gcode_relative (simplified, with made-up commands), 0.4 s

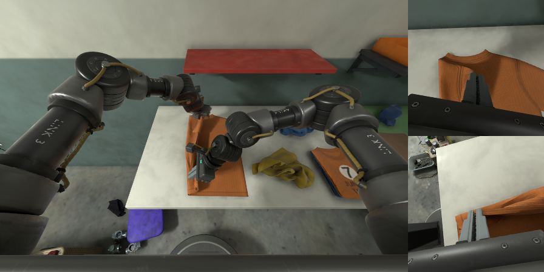R 389 48 863, 0 56 -83, 100 1 0, 4. L 727 5 885, 56 -20 -80, -34 -94 0, 3. Base. Head 0 49. Camera 128 0 1392, 66 0 -75, 0 -100 0

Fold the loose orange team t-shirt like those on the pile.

T1 G91 G1 X0.1 Y-9.6 Z-24.5 A0.2 B-0.1 C0.0 S2.0
T2 G91 G1 X1.3 Y-18.3 Z-39.6 A1.4 B3.5 C-5.9 S1.9
